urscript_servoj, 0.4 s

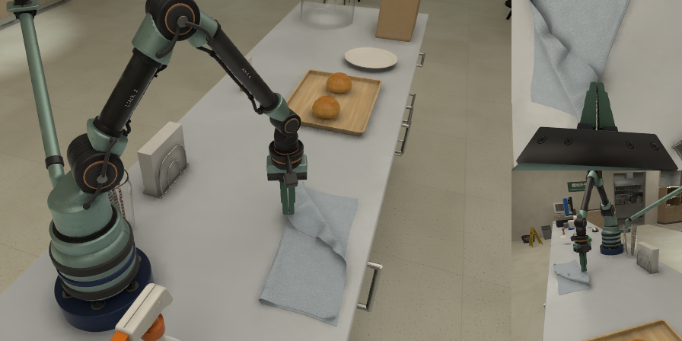R joints -5 31 113 31 -59, 406 34 40, 8 1 -100, -89 44 -6, 2. Camera 47 -614 705, 32 73 -60, 92 -40 -1
servoj([-0.0825, 0.5447, 1.9726, 0.5488, -1.0302])
rq_move(249)

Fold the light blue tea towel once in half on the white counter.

servoj([-0.0551, 0.5408, 1.8091, 0.7438, -1.2316])
rq_move(254)
